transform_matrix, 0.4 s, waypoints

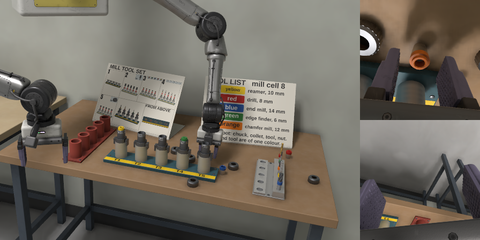R 481 -180 240, 1 0 -100, -25 -97 0, 94. L 336 468 51, 0 0 -100, 70 71 0, 47. Base. Camera 1420 -342 736, -79 49 -38, 50 86 6
right matrix: 0.967 -0.254 0.006 0.481 -0.254 -0.967 0.003 -0.180 0.005 -0.004 -1.000 0.240; gripper: 0.094
left matrix: -0.714 0.700 -0.004 0.336 0.700 0.714 0.002 0.468 0.004 -0.001 -1.000 0.051; gripper: 0.047
base: 0.000 0.000 0.000

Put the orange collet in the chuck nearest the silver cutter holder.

left matrix: -0.714 0.700 -0.003 0.338 0.700 0.715 0.002 0.466 0.004 0.000 -1.000 0.037
